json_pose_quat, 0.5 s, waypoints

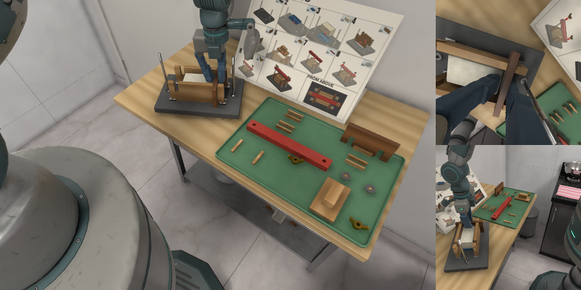R 623 3 890, 0 -2 -100, 29 -96 2, 18. Camera 47 -293 1412, 53 29 -80, 43 -90 -5
{"arm": {"position": [0.623, 0.003, 0.890], "rotation": [0.008, 0.989, 0.144, 0.001], "gripper": 0.018}}

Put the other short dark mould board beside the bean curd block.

{"arm": {"position": [0.618, 0.000, 0.939], "rotation": [0.008, 0.989, 0.145, 0.002], "gripper": 0.022}}
